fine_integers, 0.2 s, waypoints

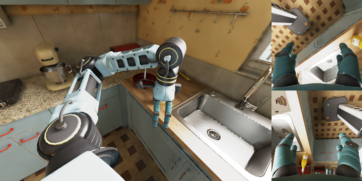R 355 -175 1193, 3 27 -96, -99 11 0, 112, tips 19 -66 131, 19 66 131, -19 66 131, -19 -66 131. L 348 235 1184, 0 0 -100, 71 71 0, 112, tips 19 66 131, 19 -66 131, -19 -66 131, -19 66 131. Base. Head 52 38. Camera 105 70 1503, 48 62 -62, 79 -61 0
35526,-17500,119330,-19499,21793,2777,11170,1857,-6587,13115,1857,6574,13120,-1857,6572,13120,-1857,-6573,13120,34843,23488,118414,-12024,-29021,14,11170,1857,6606,13106,1857,-6613,13102,-1857,-6612,13103,-1857,6609,13104,0,0,0,9139,6719

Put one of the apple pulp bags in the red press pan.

35573,-17567,119302,-19494,21786,2789,11170,1857,-6583,13116,1857,6567,13123,-1857,6567,13123,-1857,-6567,13123,34882,23448,118407,-12022,-29012,-7,11170,1857,6606,13106,1857,-6613,13102,-1857,-6613,13101,-1857,6608,13104,-847,-4834,295,9138,6719
